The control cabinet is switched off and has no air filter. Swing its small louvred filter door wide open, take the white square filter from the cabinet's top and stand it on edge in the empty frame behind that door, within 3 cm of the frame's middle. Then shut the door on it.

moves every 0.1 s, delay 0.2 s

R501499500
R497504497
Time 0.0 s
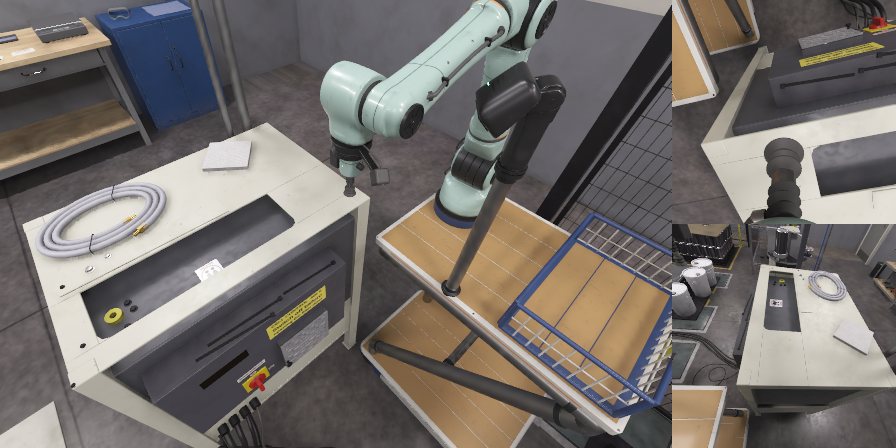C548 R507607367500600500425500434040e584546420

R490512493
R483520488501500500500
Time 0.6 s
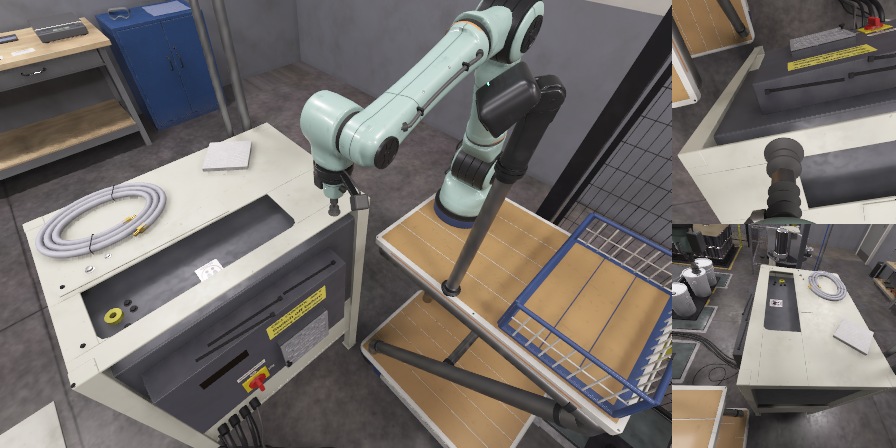C548 R496620361500600502425501434040e573551410

R471534481501499501500
R471534481501499501500
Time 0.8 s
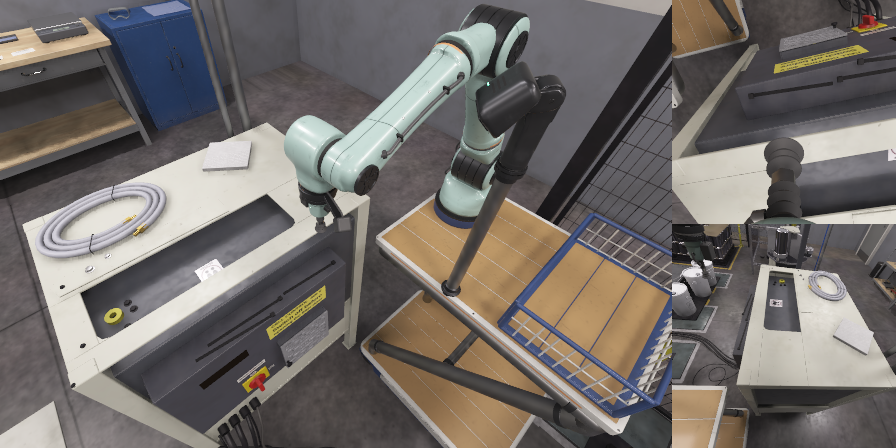C548 R491626357500600503425502434040e569553407

R472535481501500501500
R474536482502500501500
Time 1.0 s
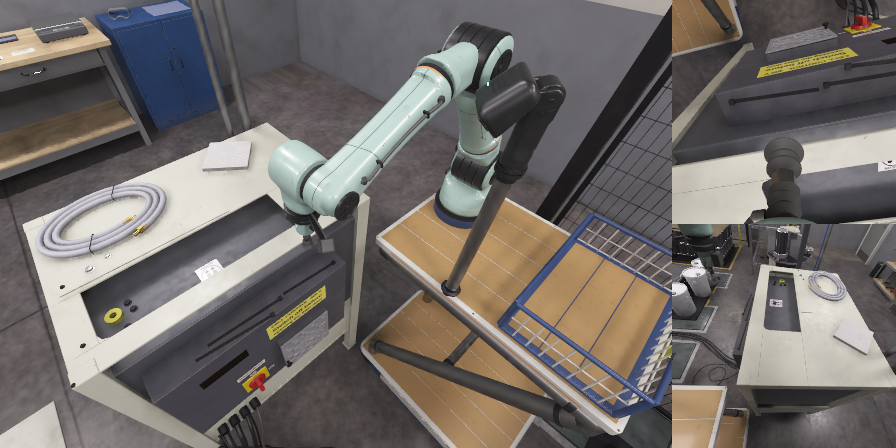C548 R482635352500600504425503433040e559561399

R477538481502500502500
R480540481502500502500
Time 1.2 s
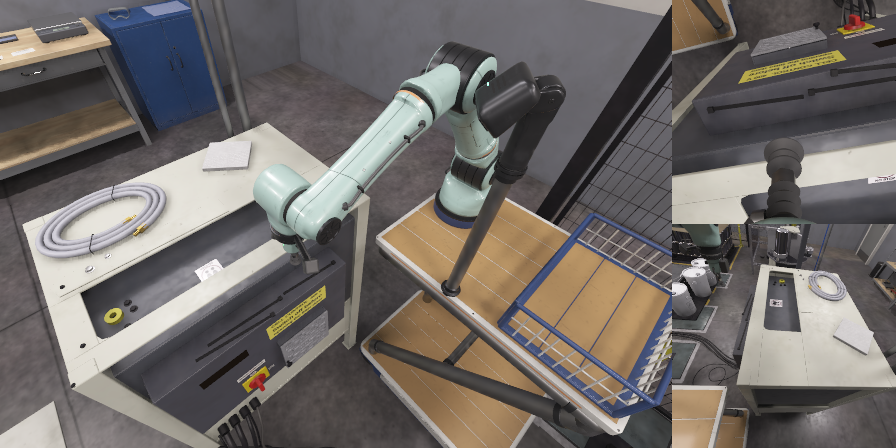C548 R476644348499600506425504434040e553568393

R484542482503500502500
R489544483503500503500
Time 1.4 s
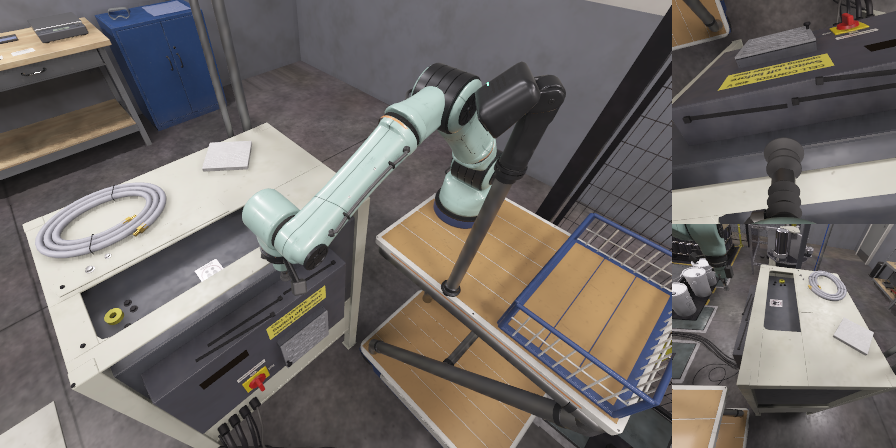C548 R472651345498600507425504434040e550571391

R493545483503500503500
R496545484504499504500
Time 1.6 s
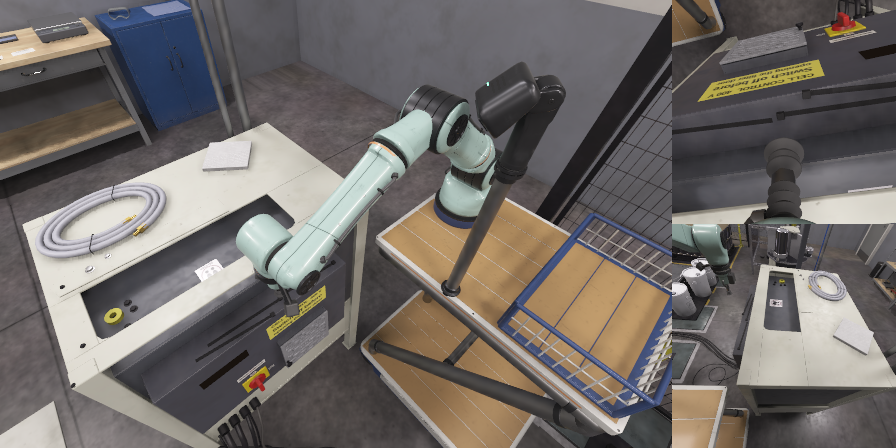C548 R468663340497599510425504434040e544582383

R500546485504499504500
R502546486504500504500
